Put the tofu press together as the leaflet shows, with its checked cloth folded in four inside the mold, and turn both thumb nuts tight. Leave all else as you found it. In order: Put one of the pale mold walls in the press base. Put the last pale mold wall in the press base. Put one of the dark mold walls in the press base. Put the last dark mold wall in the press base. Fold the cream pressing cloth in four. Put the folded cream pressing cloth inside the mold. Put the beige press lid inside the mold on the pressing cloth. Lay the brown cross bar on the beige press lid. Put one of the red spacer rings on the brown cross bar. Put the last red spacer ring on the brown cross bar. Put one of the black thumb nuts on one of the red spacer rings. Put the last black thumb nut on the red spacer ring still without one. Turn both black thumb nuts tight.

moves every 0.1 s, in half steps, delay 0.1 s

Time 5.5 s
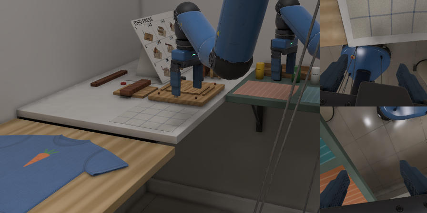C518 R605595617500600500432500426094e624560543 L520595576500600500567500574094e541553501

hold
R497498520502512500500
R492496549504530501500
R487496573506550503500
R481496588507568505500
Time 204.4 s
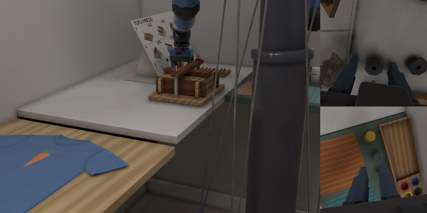C518 R620568704498596529554477581022e626544614 L523623717500600500592500461058e523536642

L498504500500500500460
L500502500500500500460
L500500500
hold
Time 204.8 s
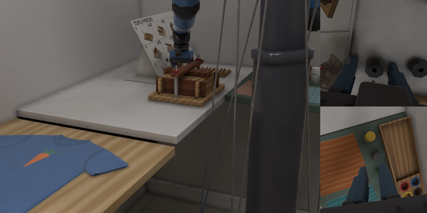C518 R620568704498596529554477581022e626544614 L523624717500600500592500461053e523535643

L500498500500500500460
L500500500500500500469
hold
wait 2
L501470492
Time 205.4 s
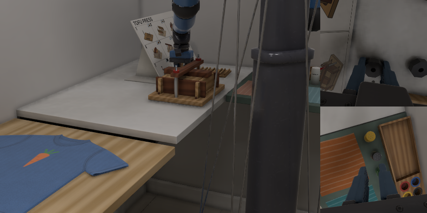C518 R620568704498596529554477581022e626544614 L523624717500600500592500461031e523535643

L501438482
L496424459
L493418436
L491422414500502500500
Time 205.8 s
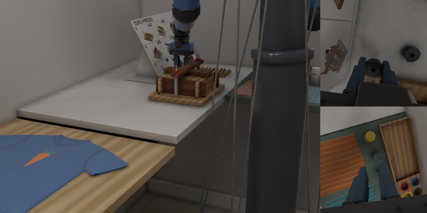C518 R620568705498596529554477581022e626544614 L522613713500600500592500461031e522540633

L487428397
L487436387498504502500
L487444385
L485450382498504500500
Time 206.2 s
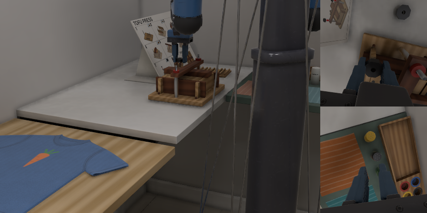C518 R620568704498596529554477581022e626544614 L520597691500600501591501459031e522545611

L486454379498504500500
L487460373
L485464370498502500500
L488474379498504500500
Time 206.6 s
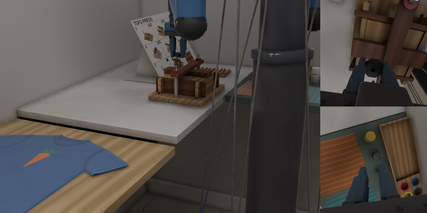C518 R620568704498596529554477581022e626544614 L516586665500600501591500457031e524545586

L492486390
L496504419
L497520455
L496524483
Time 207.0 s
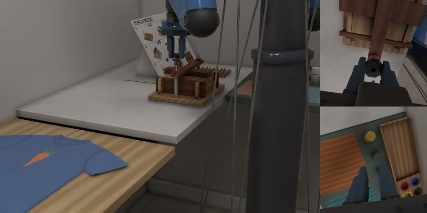C518 R620568704498596529554476581022e626544614 L514583641500600500590500456031e530538564

L499518496
L500510502
hold
L500502500
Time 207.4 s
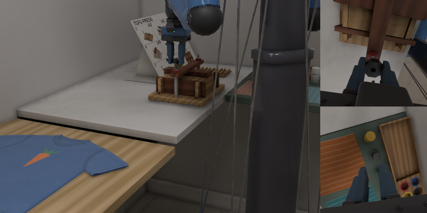C518 R620568704498596529554477581022e626544614 L514587639500600500590500456031e531537562

hold
hold
hold
hold
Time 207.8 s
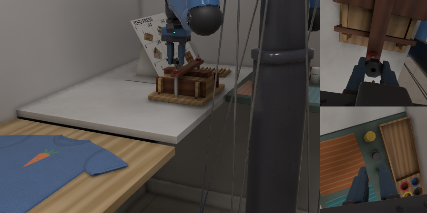C518 R620568704498596529554477581022e626544614 L514588639500600500590500456031e531537562

hold
L499500504
L499502506
L502508502
L502514500
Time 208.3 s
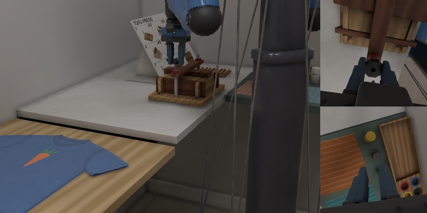C518 R620568704498596529554477581022e626544614 L514588640500600500590500456031e531538562

L500510498
L500504500
hold
hold
hold
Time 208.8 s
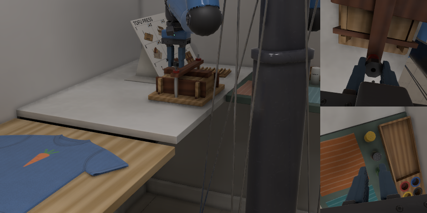C518 R620568704498596529554477581022e626544614 L514590640500600500590500456031e531537562

hold
L500498500
hold
L500498500
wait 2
L500508500
L500516500
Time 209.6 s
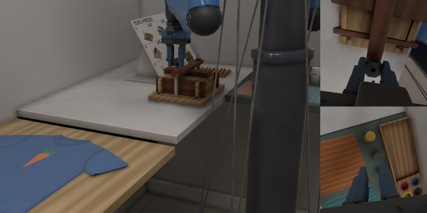C518 R620568704498596529554477581022e626544614 L514590640500600500590500456031e531537562

L500512500
hold
L502502500500500500500
hold
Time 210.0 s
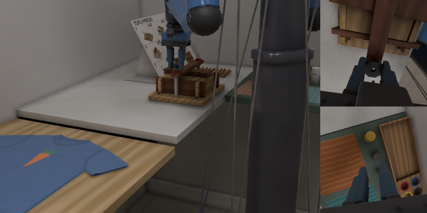C518 R620568704498596529554476581022e626544614 L514592640500600500590500456031e531537562

hold
L500502500500500500515
hold
hold
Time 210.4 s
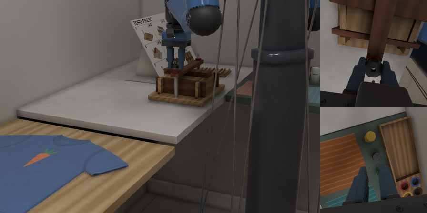C518 R620568704498596529554477581022e626544614 L514592640500600500590500456031e531537562

hold
hold
hold
R496502501500498500536 L502496500
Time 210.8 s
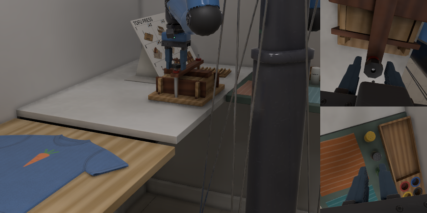C518 R620568704498596529554477581022e626544614 L514592640500600500590500456046e531537562

R471514504498490500500 L502484500
R440530509496480499500 L500470500
R409546512492464499500 L500460500
R387558513488448496500 L498454500
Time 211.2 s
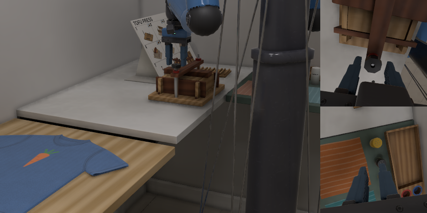C518 R611572706495596527544478587025e628544616 L514587640500600500590500456046e531537562

R379562514486436496500 L498460502
R377566512487430494500 L498470500
R379568512487426492500 L500482500
R381566510489424490500 L500494500
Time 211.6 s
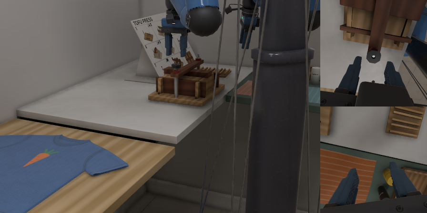C518 R584587709491599513496487599058e627546630 L514580640500600500590500456046e531538563

R383566511491426491500
R387566511492430489500
R391568512494438489500
R397570511497448491500
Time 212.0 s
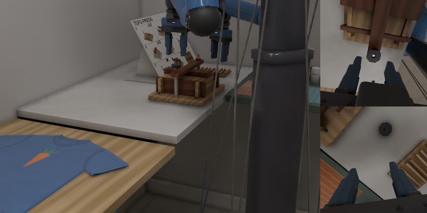C518 R559602712496600502444497583058e615545647 L514579640500600500590500456046e530538563

R422560508499464496500
R451544505498480498500
R475524502500492500500
hold
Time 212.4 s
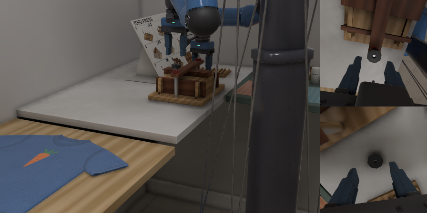C518 R544614713501600500427501568058e600539658 L514579640500600500590500456046e530538563

hold
hold
R498510500500522500500
R496518499500544500500
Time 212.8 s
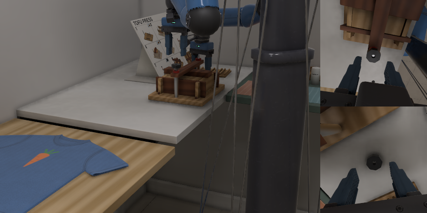C518 R544614713500600500428500570058e600539659 L514579640500600500590500456046e531538564

R494522497500546502500
R496524497500540502500
R498526498500526500500
R500526500
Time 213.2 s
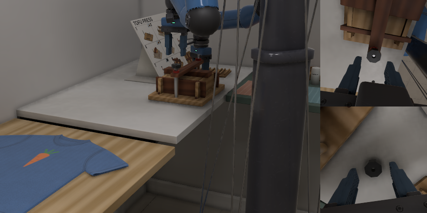C518 R543620713500600500454500589058e599539660 L514579640500600500590500456046e531538564

R500520500500502500500
R500510500500502500460
R500504500502500500460
R500500500502498500460
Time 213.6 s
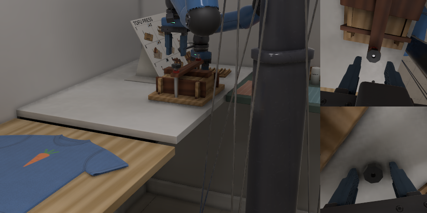C518 R543624713500600500457500590058e597538661 L514579640500600500590500456046e531538564

R500498500500500500500
hold
R500500500
R500500500500500500460
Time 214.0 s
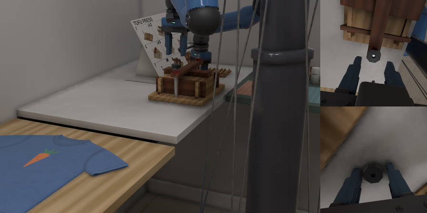C518 R543624713500600500456500590040e597538661 L514579640500600500590500456046e531538564

R500500500500500500467
hold
hold
R499466496
R497430491500494500500
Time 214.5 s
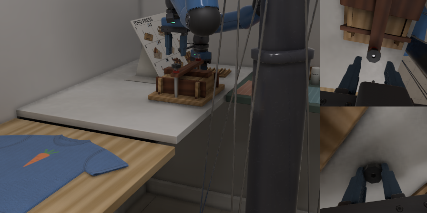C518 R543623713500600500456500590031e597538661 L514579640500600500590500456046e531538564

R497402479500476500500
R495384465500458500500
R493380442498438498500
R491388426498426498500
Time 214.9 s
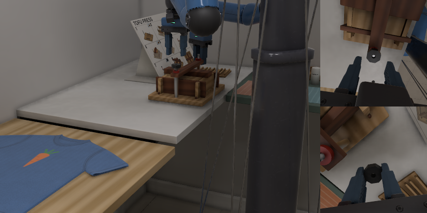C518 R542600707499600501437499578031e602541655 L514579640500600500590500456046e531538564

R489412426498438498500
R490444434498458498500
R494482457498476500500
R499510480
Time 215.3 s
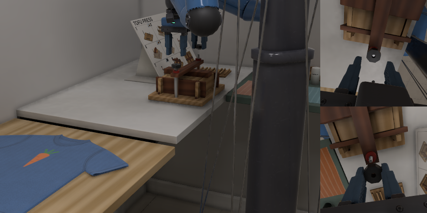C518 R539584692500600501411499546031e604542649 L514579640500600500590500456046e531538564

R501516494
R500512498
R500508500
R500504498
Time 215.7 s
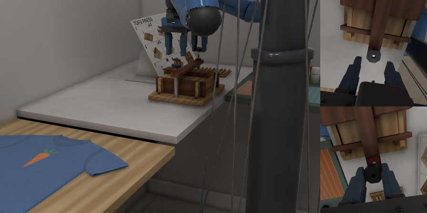C518 R539587691499600500411500545031e605543648 L514579640500600500590500456046e530538564

R500502498
hold
hold
R500500500500498500500
hold
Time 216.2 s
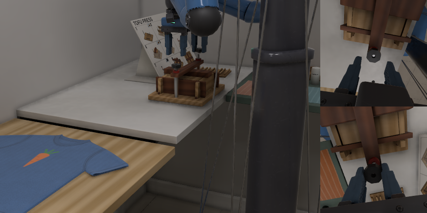C518 R539587691499600500411500545031e605543647 L514579640500600500590500456046e531538564

hold
R498500500
R496504497
R496510497
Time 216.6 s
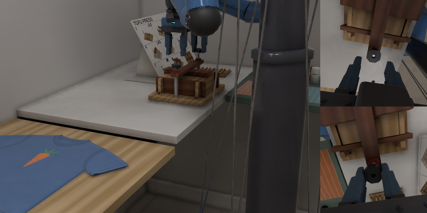C518 R539587691500600500410500544031e605543648 L514579640500600500590500456046e531538564

R500514500
R502510500
hold
hold
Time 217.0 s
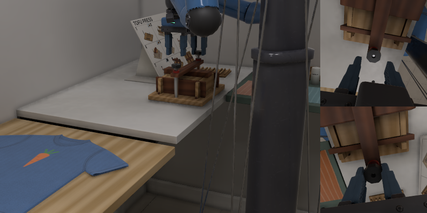C518 R539590690499600500410500544031e605543647 L514579640500600500590500456046e531538564

hold
R500508500
R500516500
R500512500
hold
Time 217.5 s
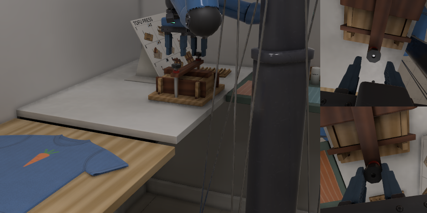C518 R539591690500600500410500544031e605543647 L514579640500600500590500456046e531538564

hold
R500504500500500500514
hold
hold
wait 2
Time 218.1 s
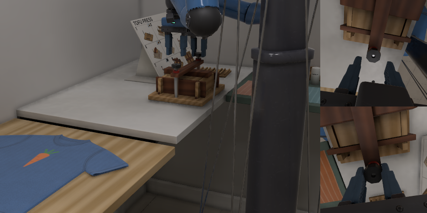C518 R539592690500600500410500544037e605543647 L514579640500600500590500456046e531538564

hold
R500488498500496500500 L500500500500492500500
R502470498500490500500 L502500500500476500500
R500466500500474500505 L502500500500460500504
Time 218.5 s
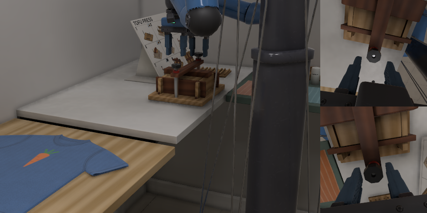C518 R539590690500600500409500542045e605543647 L514579640500600500592500461046e530538564

R500480502500452500500 L500500500500446500500
R500492500500434500500 L498500500500440500500
R500496500500424500500 L500500500500438500500
R500496500500420500500 L500502500500438500500
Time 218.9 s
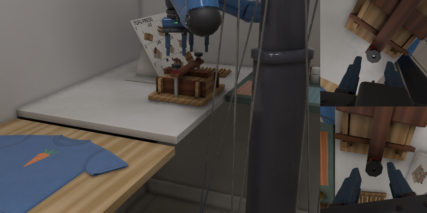C518 R539586690500600500400500503050e605543648 L514579640500600500600500501048e530538564

R500496500500420500500 L500502500500438500500
R500498500500420500500 L500502500500438500500
R498496500500420500500 L500502500502438500500
R498496500500420500500 L500504500502438500500
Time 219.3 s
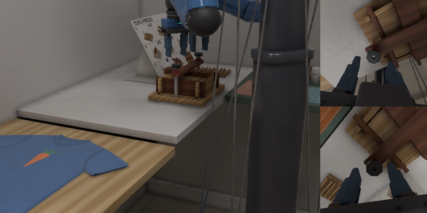C518 R539586690500600500417500444050e605543648 L514580640500600500588500547050e530538564

R500496498502420500500 L500504498500438500500
R502496498502420500500 L500502498500438500500
R502496500500418500500 L500502500500438500500
R500496500500418500500 L500502500500438500500
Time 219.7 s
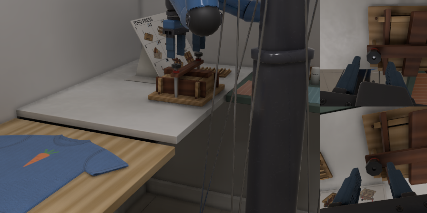C518 R539585690500600500465500406050e605543648 L514581640500600500556500583050e531538563

R500496500500420500500 L500504500500438500500
R500496500500420498500 L500504500500438500500
R500496500500420498500 L500502500500438498500
R500498498500420500500 L500502500500438498500
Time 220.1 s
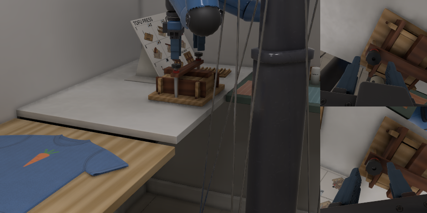C518 R539584690500600500527500404050e604543648 L514582640500600500511500599050e531538563

R500496500500420500500 L500502500500438500500
R500496500500420500500 L500502500500438500500
R500498500500418500500 L498502500500438500500
R500498500500418500500 L498502500500438500500
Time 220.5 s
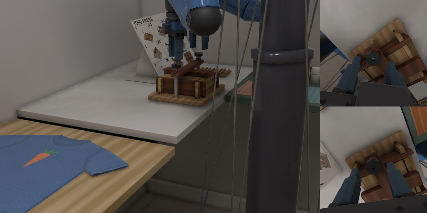C518 R539583690500600500578500437050e604543648 L514582640500600500464500593050e531538563

R500496500500420500500 L500502500500438500500
R500496500500420500500 L500502498500438500500
R500496500500420500500 L500500498500440500500
R500498500500428500500 L502500498500448500500
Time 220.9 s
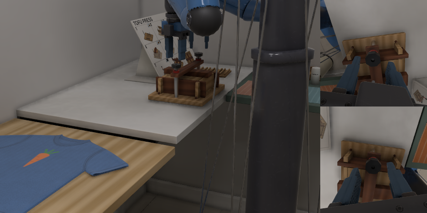C518 R539583690500600500600500495050e604543648 L513583639500600500425500566050e531538563

R498500500500442500500 L502502500500460500500
R498500500500462500500 L500502500500474500500
R500498500500484500500
R500498500500496500500
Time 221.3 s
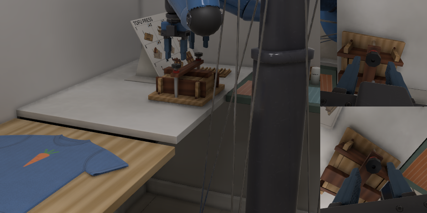C518 R539583690500600500595500532050e604543648 L514583639500600500410500544050e531538563

R500500500
hold
R502510500 L502508500
R502530500 L504526501500504502500
R502540500500498500500 L502538500
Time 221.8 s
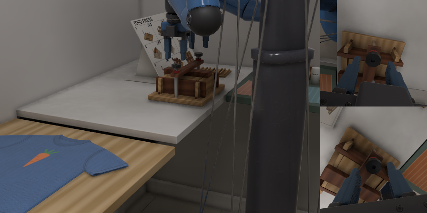C518 R539583690500600500595500532050e604543648 L514584639500600500410500544050e531538563

R500538500 L500538500
R500526500 L498528500
hold
R500502500 L500502500
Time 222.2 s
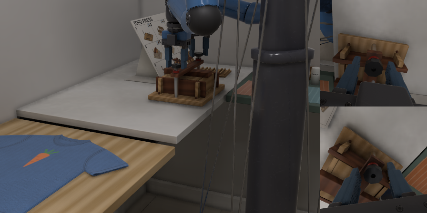C518 R539591690501600500594499533050e605543647 L514591639500600500411500546050e531537562

R500500500500500500460 L500500500500502500460
R502500500500500500460 L500500500500502500460
R500500500500500500460 L500498500500500500460
R500500500500500500460
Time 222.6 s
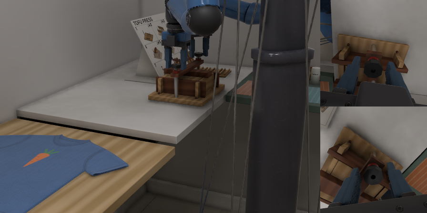C518 R539592690500600500594500533047e605543647 L514592639500600500411500546050e531537562

R500498500500500500467 L500500500500500500460
L500500502500500500469
hold
hold
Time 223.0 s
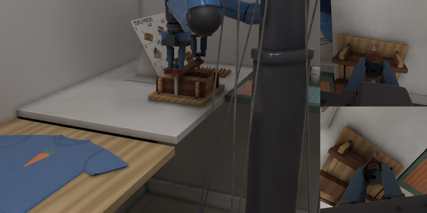C518 R539592690500600500594500533031e605543647 L514592639500600500411500546031e531537562

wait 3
R502498500500546500500 L502500502500544500500
R502498500500592500500 L502500502500590500500
R502498500500606500500 L502500502500606500500
R502498500500608500500 L502500502500608500500
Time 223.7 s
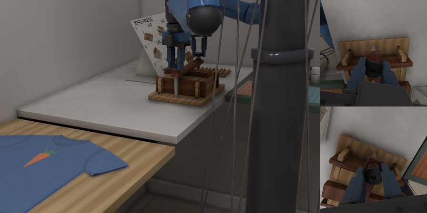C518 R539592690500600500600500499031e605543647 L514592639499600500431500573031e531537562

R500498500500608500500 L502500500500608500500
R500498500500606500500 L502500500500608500500
R500498500500608500500 L502500500498608500500
R500498500500608500500 L502500500498608500500
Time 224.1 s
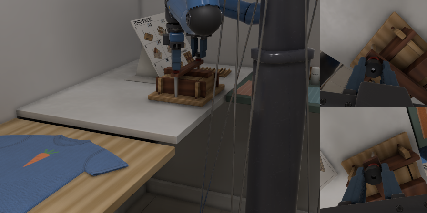C518 R539592690500600500568500426031e605543647 L514592640499600500506500600031e531537561

R500498500500608500500 L502500498500608500500
R500498500500608500500 L502500498498608500500
R500498500500608500500 L502500498498608502500
R500496500500606500500 L502500498500608502500
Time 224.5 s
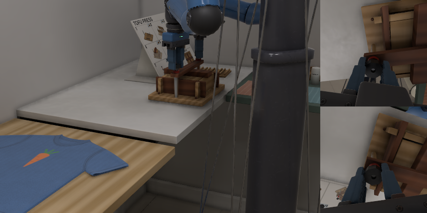C518 R539592690500600500491500400031e606543647 L514592640500600500577500563031e531537562

R498496500500608500500 L500500498500606502500
R500496502500608500500 L500500498500606502500
R500496502500608500500 L500500498500606502500
R500498502500608500500 L498500498500608502500
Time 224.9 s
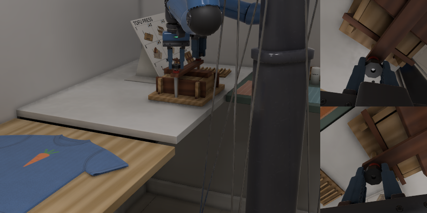C518 R539592690500600500421500439031e605543647 L514592640500600500599500487031e531537562

R500496502500608500500 L498500498500608502500
R500496502500608500500 L498500500500606502500
R500496502500608500500 L498500500500606502500
R502496502500608500500 L498500500500606502500
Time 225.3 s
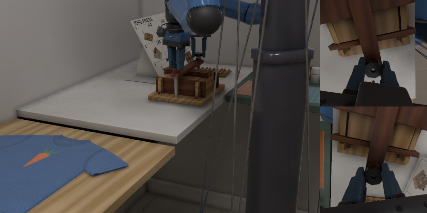C518 R539592690500600500401500517031e605543647 L514592640500600500558500419031e531537562

R502496502500608500500 L498500500500606502500
R502496502500608500500 L498498502502606502500
R502496502500608500500 L498498502502606502500
R502496502500608500500 L498498502500608502500
